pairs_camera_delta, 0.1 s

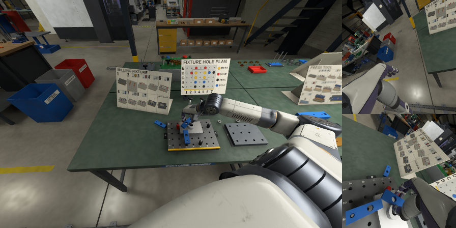R 99 44 679, 0 69 73, -71 -51 49, 22, tips 15 28 124, 25 64 125, 7 65 125, -10 42 56, -22 42 51. L -579 175 220, 0 69 73, 47 64 -61, 96, tips 15 12 123, 21 -106 124, 4 -106 125, -13 -107 122, -28 -104 102. Base. Head -28 47. Camera 1496, 0 -69 -73

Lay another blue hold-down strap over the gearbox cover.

R: position x=+31 y=-4 z=+3 rotation rx=+0.0 ry=+7.8 rz=+7.8 grip=-14 thumb thumb_x=+5 thumb_y=+34 thumb_z=-14 index index_x=-3 index_y=-18 index_z=-7 middle middle_x=-2 middle_y=-17 middle_z=-8 ring ring_x=+0 ring_y=+0 ring_z=+0 little little_x=+0 little_y=+0 little_z=+0 | L: position x=+0 y=+0 z=+0 rotation rx=+0.0 ry=+0.0 rz=+0.0
